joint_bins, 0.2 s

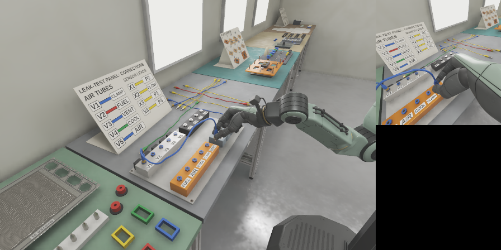R joints -40 3 121 -37 -83 98, 568 246 980, 54 45 -71, 62 -78 -2, 0, tips 19 44 148, 22 69 150, 8 54 75, -14 52 68. Torso joints 664. Base. Camera 330 808 1410, 45 -70 -55, -85 -53 -2

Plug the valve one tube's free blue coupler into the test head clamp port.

128 131 123 129 130 130 0 128 128 128 128 128 128 128 128 128 128 128 128 128 128 128 128
